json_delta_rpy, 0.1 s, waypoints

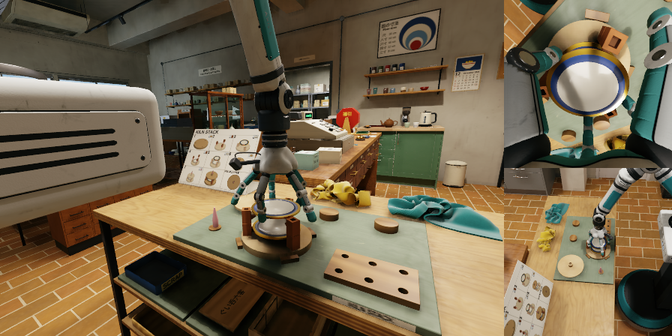R 517 -26 105, 0 0 -100, 100 1 0, 114, tips 0 -67 146, 103 -33 137, 38 52 146, -37 51 147, -101 -33 138. Base. Camera 40 -279 325, 81 54 -22, 55 -84 -4

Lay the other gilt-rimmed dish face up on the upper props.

{"arm": {"position": {"x": 0.2, "y": 0.7, "z": -1.6}, "rotation": {"roll": 0.1, "pitch": 0.0, "yaw": 0.0}, "grip": 0.63, "thumb": {"thumb_x": 0.0, "thumb_y": 11.3, "thumb_z": 0.6}, "index": {"index_x": -0.4, "index_y": -0.2, "index_z": 0.2}, "middle": {"middle_x": -4.0, "middle_y": -6.9, "middle_z": 0.0}, "ring": {"ring_x": 4.6, "ring_y": -7.2, "ring_z": 0.0}, "little": {"little_x": 0.2, "little_y": 0.2, "little_z": 0.2}}, "base": {"forward": 0.3, "left": 0.1, "turn_left": 0.0}}
